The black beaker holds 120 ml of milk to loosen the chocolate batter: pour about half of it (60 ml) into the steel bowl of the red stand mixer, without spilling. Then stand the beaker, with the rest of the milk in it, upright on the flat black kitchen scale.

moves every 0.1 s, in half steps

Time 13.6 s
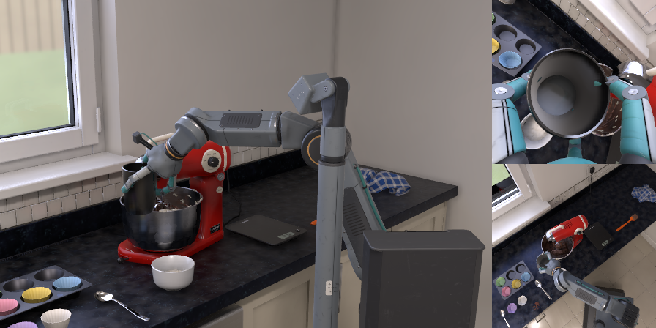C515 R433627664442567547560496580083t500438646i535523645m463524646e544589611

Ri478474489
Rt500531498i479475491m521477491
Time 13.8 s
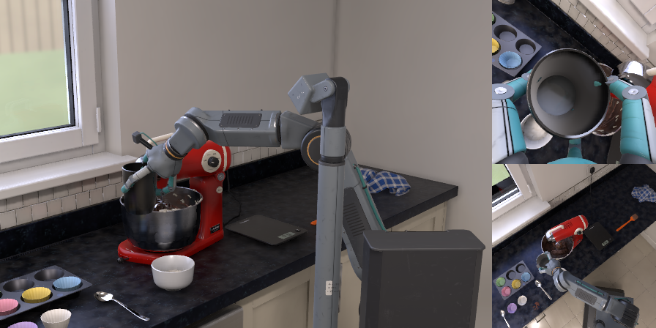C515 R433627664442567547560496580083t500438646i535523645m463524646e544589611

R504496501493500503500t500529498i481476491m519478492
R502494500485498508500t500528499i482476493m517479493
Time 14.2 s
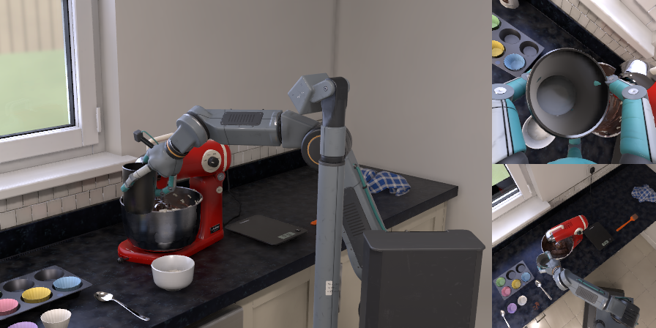C515 R432627664440568542560503580083t500437646i535522646m463524646e544589612

R505494509462500522500t500526499i485478493m514480494
R508498513460500524500i485478494
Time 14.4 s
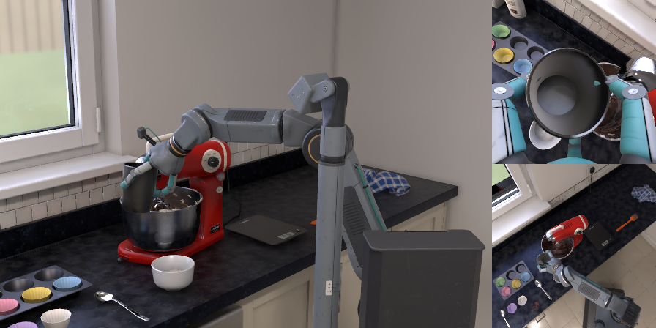C515 R432627664436569535559514579083t500437646i535522646m463524646e545589613

R509504518458500524500i486478494m513481495
R511508520458498524500
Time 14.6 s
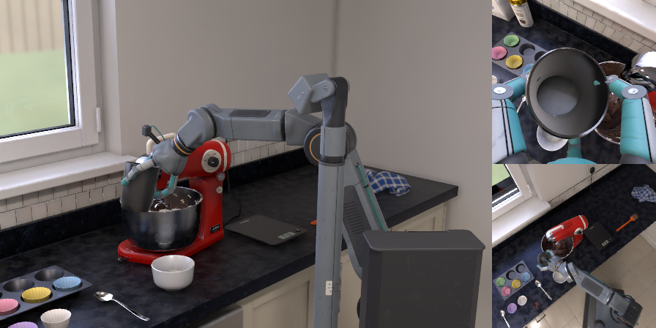C515 R433627665433568529559524578083t500437646i535522646m463523646e547589615

R513510520457498526500m512481495
R515514523457500526500
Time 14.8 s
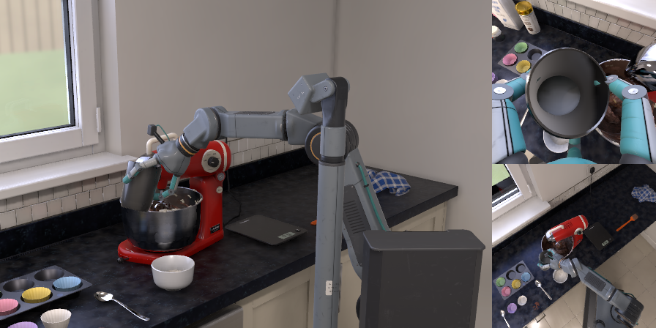C515 R433628666429567521556536574083t500437646i536522646m463523646e548589617

R515516523457500526500
R513518522457500526500
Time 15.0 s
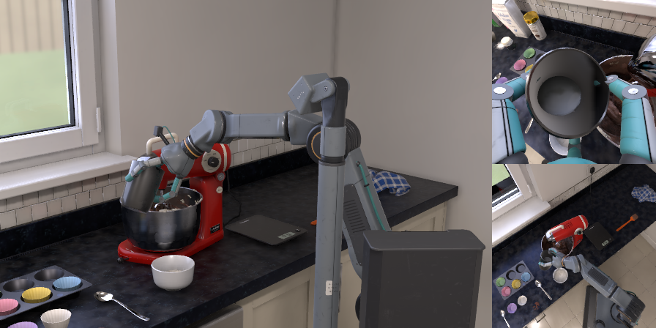C515 R434630668424563512553551568083t500437646i536522646m463523646e549589619

R513518520457500526500
R513518518457500526500
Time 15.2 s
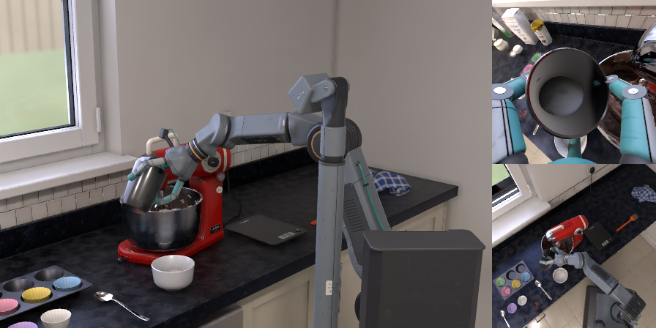C515 R435632670419559505549562562083t500437646i536522646m463523646e549589621

R512518514457500526500
R510516514459500526500i487479494m511480495
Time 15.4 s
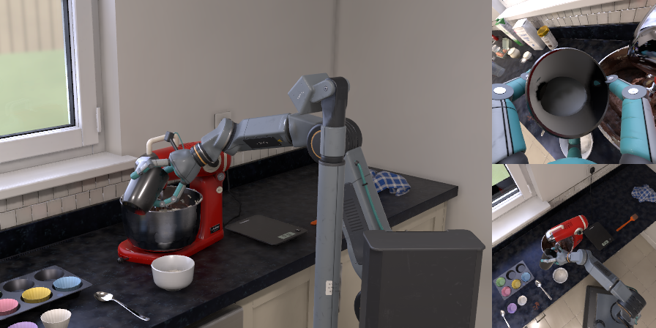C515 R435633670417555500546569556083t500437646i536522646m463523646e550589623

R509510509462500524500
R507506507466500523500
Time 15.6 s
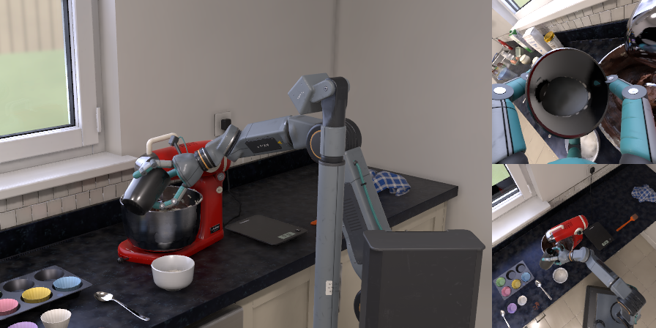C515 R436635671412548493539580546084t500437646i536522646m463523646e550590626

R506504503471500520500
R504502503475500516500
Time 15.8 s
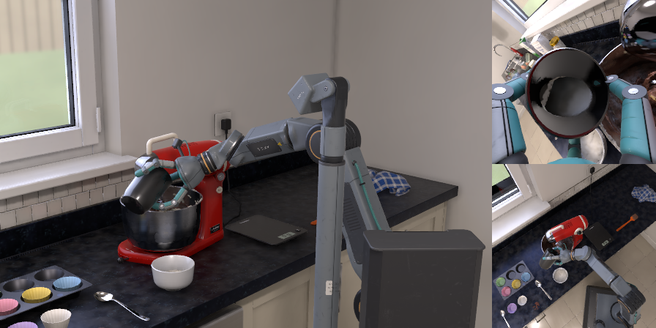C515 R436635672410542489535585539084t500437646i536522646m463523646e550591627

R504500503479500515500
R504498503482500513500
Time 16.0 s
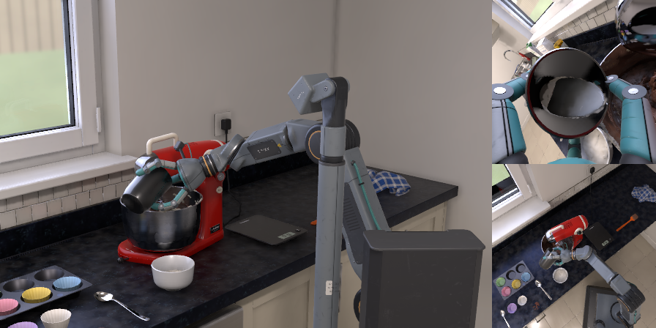C515 R436635672409539487532588535084t500437646i536522646m463523646e549591628

R504498503484500510500
R504496501487500508500m510480495
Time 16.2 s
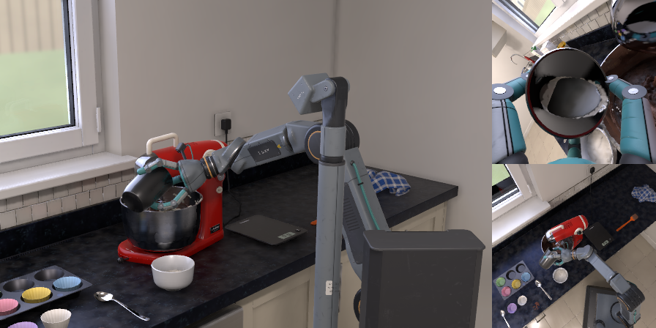C515 R436635672407534485529591530084t500437646i536522646m463523646e549591629

R504494501487500508500
R504492501489500508500
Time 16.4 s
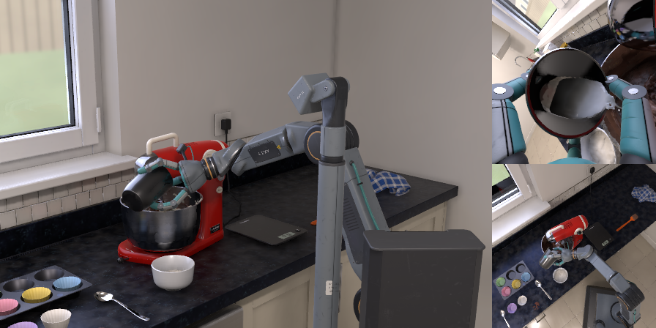C515 R436635672407532484527593526084t500437646i536522646m463523646e549592630

R504492501489500508500
R504490501489500508500
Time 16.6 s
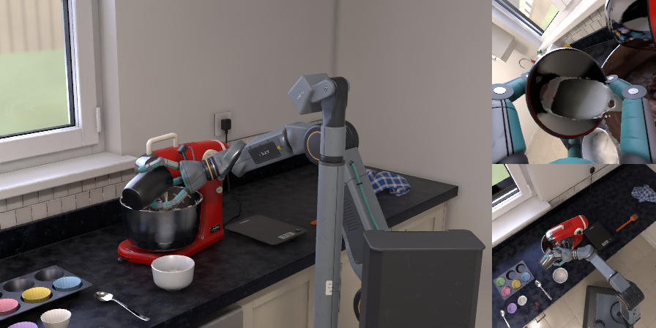C515 R436635672406529483525594524084t500437646i536522646m463523646e549592630

R504492503489500508500
R504490503489500508500
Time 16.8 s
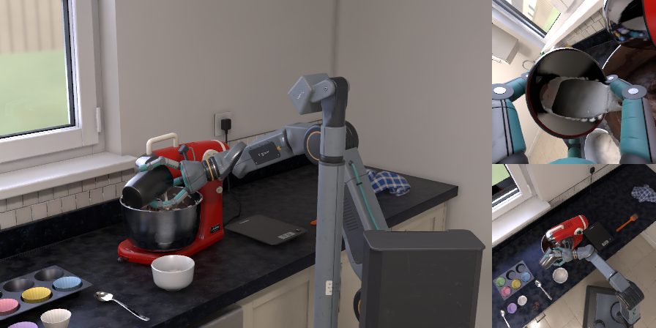C515 R436634672405527482523595521084t500437646i536522646m463523646e549592631

R504492503489500506500
R504492501489500506500t500532498i473483491m527483491
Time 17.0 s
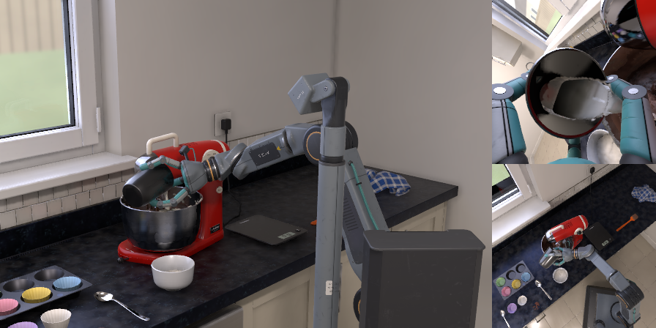C515 R436634672405525481521596518084t500437646i536522646m463523646e549592631

hold
R502496498495500503500
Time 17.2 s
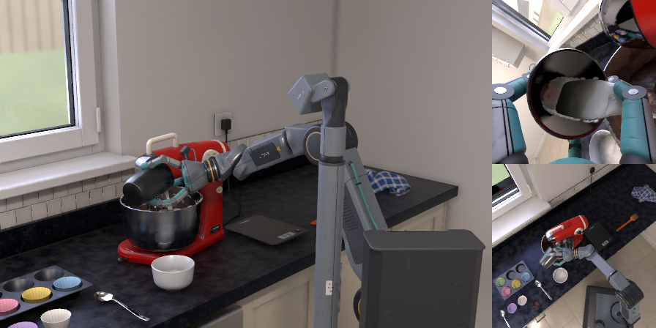C515 R436633672405523481520597515083t500439646i534524645m464525646e549592632

R502496500
R502496500498500502500
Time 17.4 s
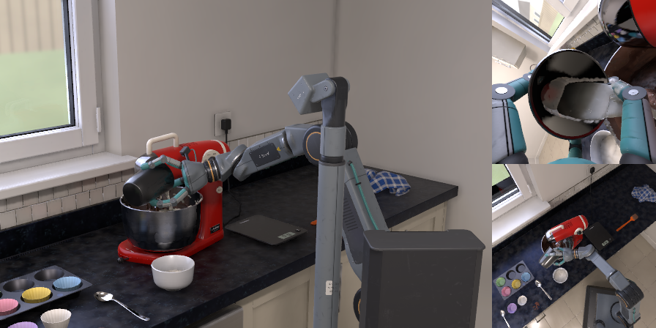C515 R436633672404522481520597515082t500439646i534525645m464526646e548593632

hold
R502496498500500500500
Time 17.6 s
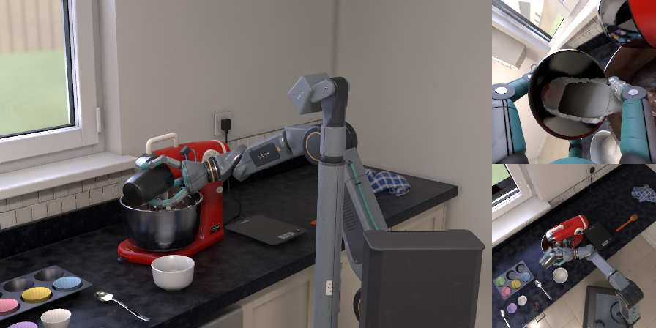C515 R436633673404522481520597515082t500439646i534525645m464526646e548593632

R503500496511500494500
R501504496520500487500
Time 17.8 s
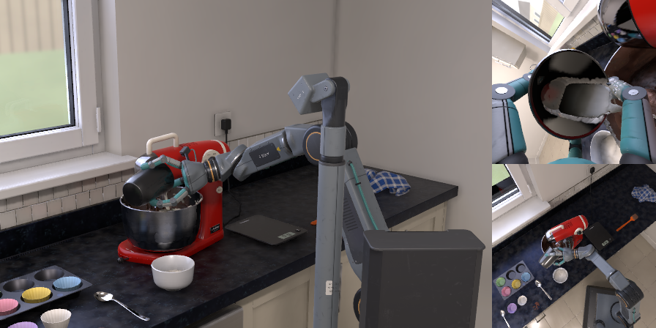C515 R436633673404522481520597515082t500439646i534525645m464526646e548592632

R501506494531500481500
R499502494538500476500
